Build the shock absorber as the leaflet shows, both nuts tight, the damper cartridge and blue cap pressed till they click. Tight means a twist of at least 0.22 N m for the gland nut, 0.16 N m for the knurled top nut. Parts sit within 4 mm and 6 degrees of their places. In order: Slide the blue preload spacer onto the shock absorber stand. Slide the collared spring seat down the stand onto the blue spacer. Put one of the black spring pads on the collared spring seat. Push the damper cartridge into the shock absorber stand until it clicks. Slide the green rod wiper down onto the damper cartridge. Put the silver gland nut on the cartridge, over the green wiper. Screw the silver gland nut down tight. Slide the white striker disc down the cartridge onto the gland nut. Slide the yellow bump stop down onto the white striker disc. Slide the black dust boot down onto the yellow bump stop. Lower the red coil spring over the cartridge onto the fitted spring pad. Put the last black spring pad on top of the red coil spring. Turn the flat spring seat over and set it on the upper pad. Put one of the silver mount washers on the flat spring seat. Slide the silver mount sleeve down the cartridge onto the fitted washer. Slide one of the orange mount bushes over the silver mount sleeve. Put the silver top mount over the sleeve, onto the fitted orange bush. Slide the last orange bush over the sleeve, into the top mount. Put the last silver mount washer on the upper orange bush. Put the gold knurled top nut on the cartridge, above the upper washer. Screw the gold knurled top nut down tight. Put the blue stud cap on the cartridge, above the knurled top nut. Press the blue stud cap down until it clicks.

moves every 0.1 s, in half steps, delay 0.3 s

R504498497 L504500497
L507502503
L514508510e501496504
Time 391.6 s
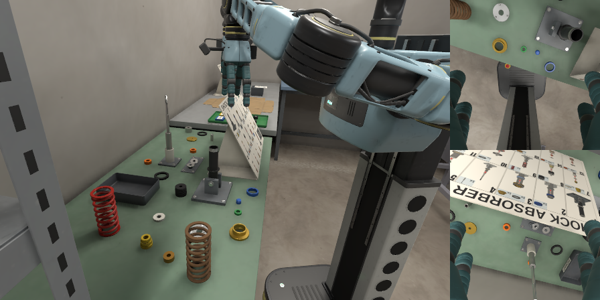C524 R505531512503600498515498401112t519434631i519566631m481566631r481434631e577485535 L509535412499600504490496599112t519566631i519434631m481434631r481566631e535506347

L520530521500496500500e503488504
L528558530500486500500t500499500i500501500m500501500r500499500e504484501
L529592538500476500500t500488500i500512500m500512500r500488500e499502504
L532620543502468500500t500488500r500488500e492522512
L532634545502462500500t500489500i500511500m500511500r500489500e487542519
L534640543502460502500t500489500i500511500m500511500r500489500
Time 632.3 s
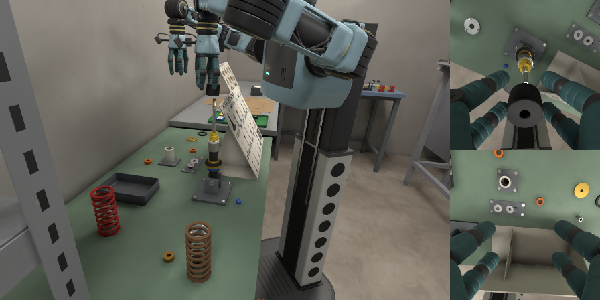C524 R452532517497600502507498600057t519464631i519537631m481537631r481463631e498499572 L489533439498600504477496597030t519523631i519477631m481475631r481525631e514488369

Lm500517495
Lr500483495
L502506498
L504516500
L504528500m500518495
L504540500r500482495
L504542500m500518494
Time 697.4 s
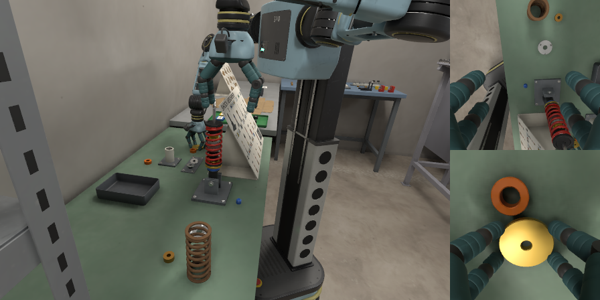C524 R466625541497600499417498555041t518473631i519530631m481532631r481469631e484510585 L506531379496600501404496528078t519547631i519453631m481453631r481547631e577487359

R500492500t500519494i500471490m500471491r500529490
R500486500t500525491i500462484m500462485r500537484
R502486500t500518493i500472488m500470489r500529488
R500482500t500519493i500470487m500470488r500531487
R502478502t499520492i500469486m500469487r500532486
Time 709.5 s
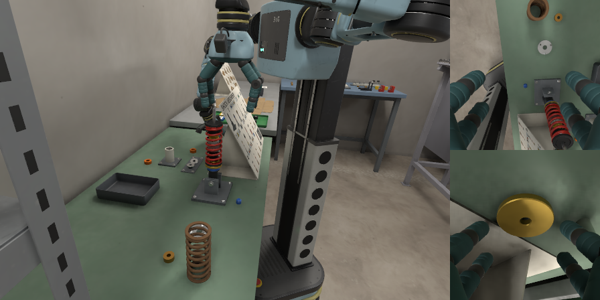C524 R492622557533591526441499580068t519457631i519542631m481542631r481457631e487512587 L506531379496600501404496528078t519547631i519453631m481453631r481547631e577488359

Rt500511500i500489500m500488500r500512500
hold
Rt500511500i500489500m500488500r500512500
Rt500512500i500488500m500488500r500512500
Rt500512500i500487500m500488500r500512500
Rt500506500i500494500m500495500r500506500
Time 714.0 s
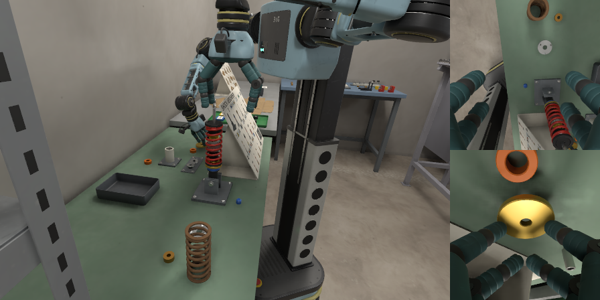C524 R473617540533591526441499580036t518475631i519527632m481509626r481491626e479514576 L505531379496600501404496528078t519547631i519453631m481453631r481547631e577488359

R472500472
R478504478
R484504484
R490506490
R494508496
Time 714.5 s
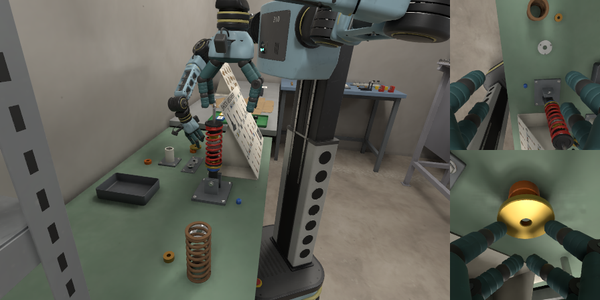C524 R467617534533591526441499580036t518475631i519527632m481509626r481491626e475516570 L505531379496600501404496528078t519547631i519453631m481453631r481547631e577488359

R498508498
hold
hold
Rt500513497i500479493m500499500r500502500
Rt500506498i500487496m500507502r500494502
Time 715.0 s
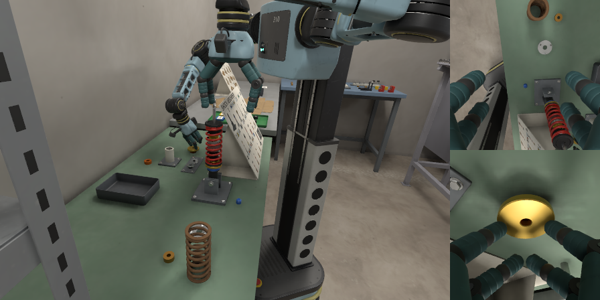C524 R465619532533591526441499580036t518475631i519527632m481509626r481491626e474517567 L506531379496600501404496528078t519547631i519453631m481453631r481547631e577488359

Rt500493500i500503499m500522505r500478505
R502502502t500484500i500514499m500532504r500468504
Rt501482501i500517500m500527503r500473503
Ri500518499r500484500
Rt500496500i500508500m500507500
Ri500502500
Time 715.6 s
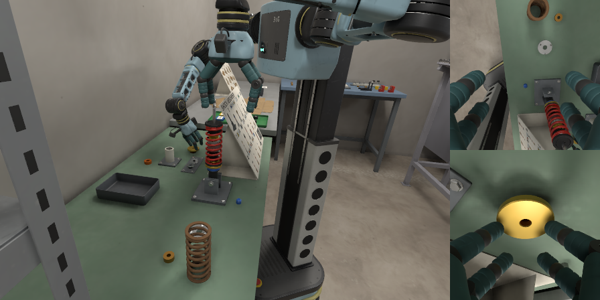C524 R465619532533591526441499580052t518465631i519533631m481531631r481469631e474517567 L505531379496600501404496528078t519547631i519453631m481453631r481547631e577488359

hold
R500492502i500498500
R500484500i500499500
R498480500494500508500
R496480498488500518500
R494484500482500526500
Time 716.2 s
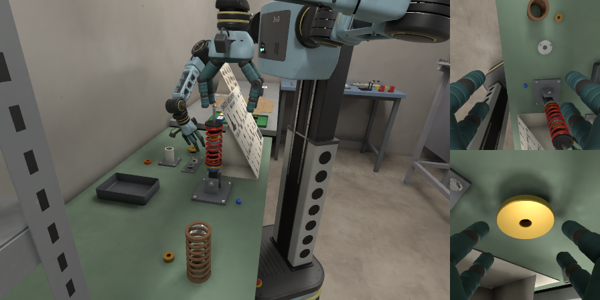C524 R465619532533591526441499580070t518457631i519543631m481542631r481458631e474517567 L506531379496600501404496528078t519547631i519453631m481453631r481547631e577488359

R494488498478500532500
R494492498474500536500
R494496496472500536500
R496498496474500536500
R496498496476500532500
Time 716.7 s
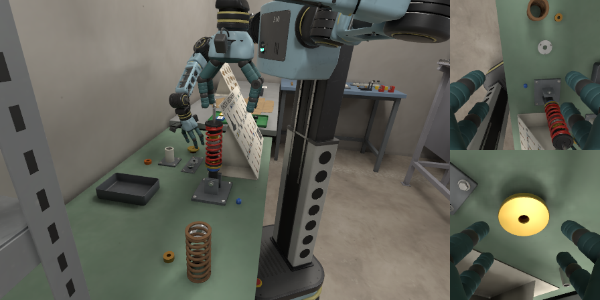C524 R463616532522596518441498580069t518457631i519543631m481542631r481458631e476513574 L506531379496600501404496528078t519547631i519453631m481453631r481547631e577488359

R498498496482500524500
hold
hold
hold
hold
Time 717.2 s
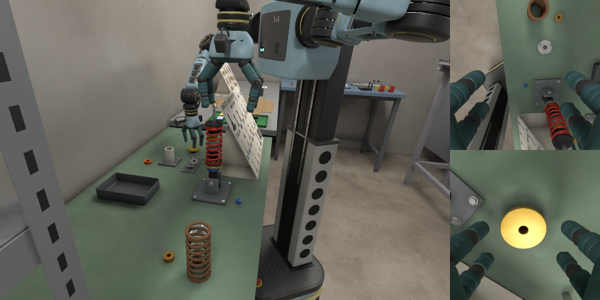C524 R462615530500600502441498581069t518457631i519543631m481542631r481458631e482510583 L506531379496600501404496528078t519547631i519453631m481453631r481547631e577488359

hold
R504518500
R506538498
R506548498
R502544500
R502528502
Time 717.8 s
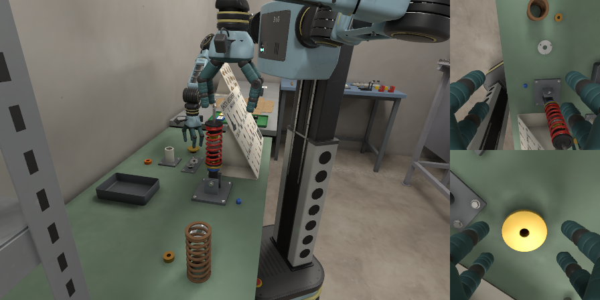C524 R461616530497600500441498581069t518457631i519543631m481542631r481458631e483510584 L505531379496600501404496528078t519547631i519453631m481453631r481547631e577488359

R500516502
hold
hold
hold
Rt500506500i500494500m500495500r500506500
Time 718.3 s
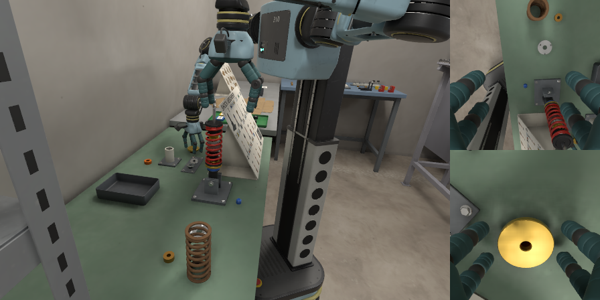C524 R462623530497600500441498581069t518457631i519543631m481542631r481458631e482514581 L505531379496600501404496528078t519547631i519453631m481453631r481547631e577488359

Rt500512500i500487500m500489500r500512500
Rt500512500m500488500r500512500
Rt500512500i500488500m500488500r500512500
Rt500503500i500496500m500496500r500504500
Rt500510498i500485497m500485497r500515497
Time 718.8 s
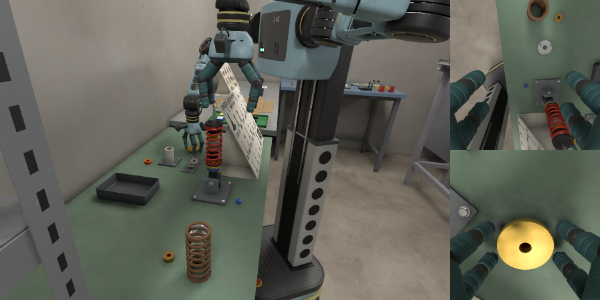C524 R462623530497600500441498581054t518466631i519535631m481536631r481465631e482514580 L505531379496600501404496528078t519547631i519453631m481453631r481547631e577488359

Rt500518494i500472491m500472490r500528491
Rt500525491i500464485m500463484r500536484
Rt500523491
Rt500522492r500534485
Rm500465485
hold
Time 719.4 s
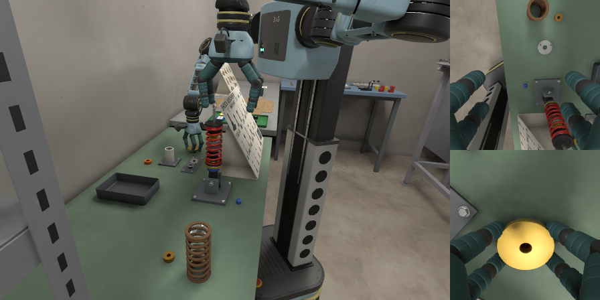C524 R462623530497600500441498581038t519474630i519528631m481528631r481473631e482514580 L505531379496600501404496528078t519547631i519453631m481453631r481547631e577488359

hold
R502496500
R502492500
R500488500
R500482502
R500478502
R502472502
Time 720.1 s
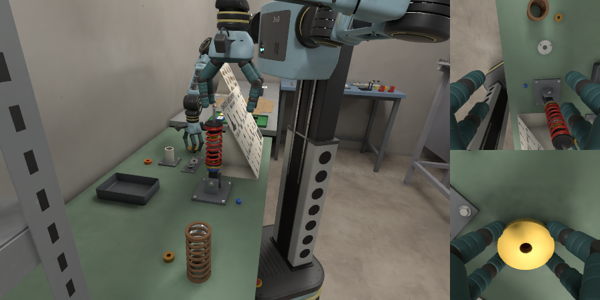C524 R462623530497600500441498581037t519474630i519528631m481528631r481473631e482514581 L505531379496600501404496528078t519547631i519453631m481453631r481547631e577488359

R502470500
R502470500
R502478500
hold
hold
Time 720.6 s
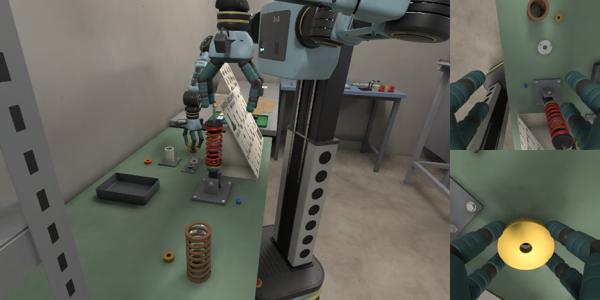C524 R462618530497600500441498581037t519474630i519528631m481528631r481473631e483511583 L505531379496600501404496528078t519547631i519453631m481453631r481547631e577488359

hold
Rt499520493i501465485m501465485r501533486
hold
R500498500
R500494500
R498488498
R496480496
R494472492
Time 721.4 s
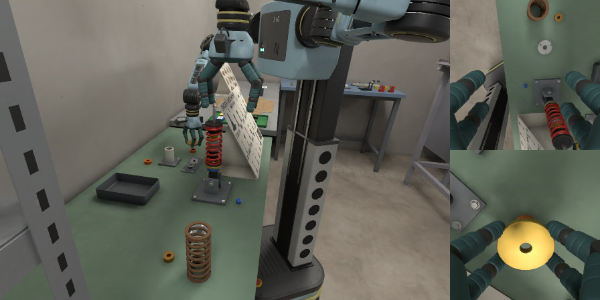C524 R461616530497600500441498581037t519474630i519528631m481528631r481473631e483511584 L505531379496600501404496528078t519547631i519453631m481453631r481547631e577488359

R492466490500502500500
R490458486500504500500i501465485m501465485r501533486
R488450484500508500500i501465485m501465485r501533486e494480502
R488442482500512500500i501465484m501465484r501533485e494478502
R490436480500516500500i501465484m501465484r501533485e494476502
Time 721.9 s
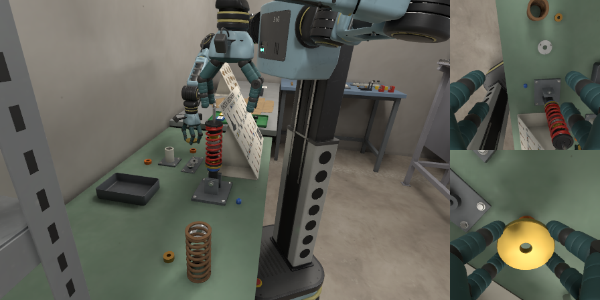C524 R460611528497600500442498581037t519474630i519528631m481528631r481473631e483509584 L505531379496600501404496528078t519547631i519453631m481453631r481547631e577488359

R490428476500520500500i501465485m501465485r501533485
R490422470500524500500t499521493i501465485m501465485r501534485
R490416462500526500500i501465485m501465485r501534485
R493408456500528500500i501465485m501465485r501534485
R495402448500530500500i501465485m501465485r501534485
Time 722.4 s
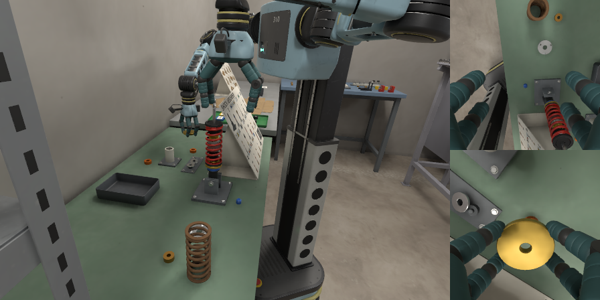C524 R458600525497600500450498586037t519474630i519528631m481528631r481473631e482505585 L505531379496600501404496528078t519547631i519453631m481453631r481547631e577488359

R497396440500530500500i501465485m501465485r501534485
R503392436500532498500i501465485m501465485r501534485
R511392430500534498500i502465485m502465485r502534485
R517394428500536498500i502465485m502465485r502534485
R523398420500536500500i502465485m502465485r502534485
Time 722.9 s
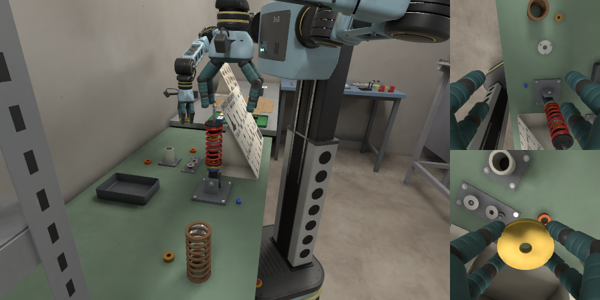C524 R457581515496600501468498595037t519474630i519528631m481528631r481473631e480501584 L505531379496600501404496528078t519547631i519453631m481453631r481547631e577488359

R527402416500536500500i502465485m502465485r502534485e455470433
R533408410502534500500i502465485m502465485r502534485e453474425
R539414406500534500500i502465485m502465485r502534485e455474413
R547420401500534498500i502465485m502465485r502534485e457476403 Le498502500
R551426399500536498500i502465485m502465485r502534485
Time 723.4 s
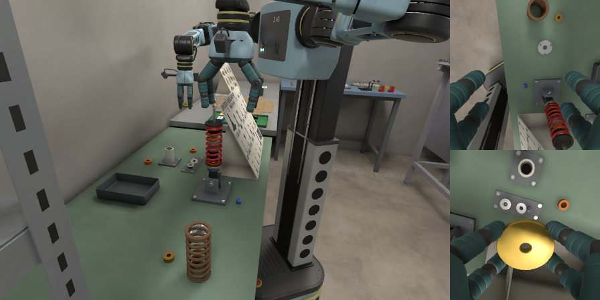C524 R460561500497600501491498600037t519474630i519528631m481528631r481473631e473497575 L505531379496600501404496528078t519547631i519453631m481453631r481547631e577488359

R555434399500536500500i502465484m502465485r502534485
R555440399500536500500i502465484m502465485r502534485
R557448399498534500500i502465484m502465485r502534485
R559456403498532500500i502465484m502465485r502534485
R557464409498530500500i502465484m502465485r502534485
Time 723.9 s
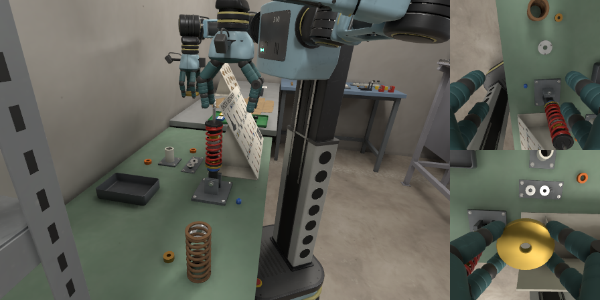C524 R470546481497600503515498599037t519474630i519528631m481528631r481473631e465492557 L505532379496600501404496528078t519547631i519453631m481453631r481547631e577488359

R555472417498528500500i502465484m502465485r502534485
R553478425498526500500i502465484m502465485r502534485
R549482431498524500500i502465484m502465485r502534485
R545486437498522500500i502465484m502465485r502534485
R543492443498520500500i502465484m502465485r502534485
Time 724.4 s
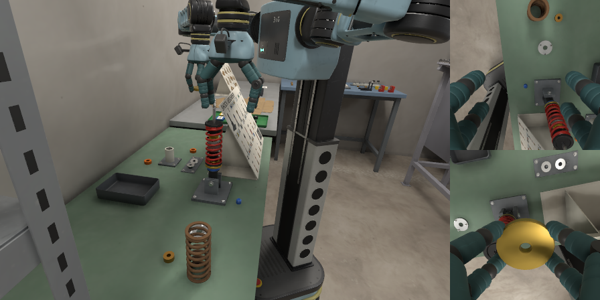C524 R481538462498600503536498593037t519474630i519528631m481528631r481473631e462488535 L506532379496600501404496528078t519547631i519453631m481453631r481547631e577488359

R537498450498518500500i502465484m502465485r502534485
R531506458498516500500i502465485m502465485r502534485
R524510466498512500500i502465485m502465485r502534485
R520514474498510500500i502465484m502465485r502534485
R514514482500508500500i502465484m502465485r502534485
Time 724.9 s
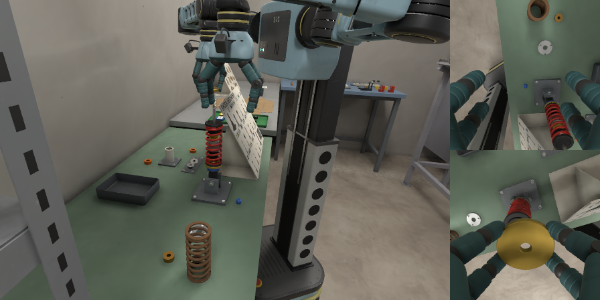C524 R489536449498600503549498587037t519474630i519528631m481528631r481473631e465487520 L506532379496600501404496528078t519547631i519453631m481453631r481547631e577488359

R510512488500506500500i502465485m502465485r502534485
R506508494i502465485m503465485r502534485
Ri503465485m503465485r503534485
R504500500i503465484m503465485r503534485
Rt499520493i503465484m503465485r503534485
